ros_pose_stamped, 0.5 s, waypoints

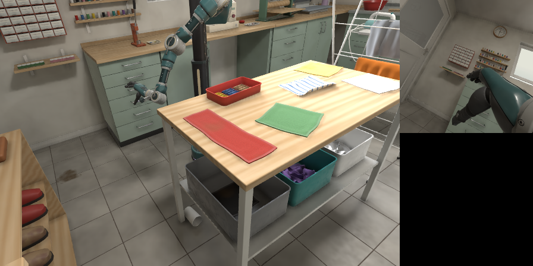R -474 -370 798, -82 22 -53, -45 34 83, 96, tips 15 -12 123, 21 106 124, 4 106 125, -13 107 122, -28 104 102. Camera 283 -1646 1379, -21 82 -54, 98 21 -6
pose: {position: {x: -0.4736, y: -0.3700, z: 0.7985}, orientation: {x: 0.454, y: -0.748, z: -0.348, w: 0.336}}
gripper: {position: 0.0960}
thumb: {thumb_x: 0.0151, thumb_y: -0.0121, thumb_z: 0.1230}
index: {index_x: 0.0211, index_y: 0.1059, index_z: 0.1242}
middle: {middle_x: 0.0039, middle_y: 0.1059, middle_z: 0.1254}
ring: {ring_x: -0.0126, ring_y: 0.1071, ring_z: 0.1220}
little: {little_x: -0.0280, little_y: 0.1043, little_z: 0.1021}

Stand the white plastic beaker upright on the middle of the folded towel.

pose: {position: {x: -0.4731, y: -0.3703, z: 0.6761}, orientation: {x: 0.455, y: -0.748, z: -0.348, w: 0.336}}
thumb: {thumb_x: 0.0155, thumb_y: -0.0127, thumb_z: 0.1234}
index: {index_x: 0.0210, index_y: 0.1053, index_z: 0.1240}
middle: {middle_x: 0.0040, middle_y: 0.1061, middle_z: 0.1254}
ring: {ring_x: -0.0126, ring_y: 0.1064, ring_z: 0.1220}
little: {little_x: -0.0279, little_y: 0.1047, little_z: 0.1026}
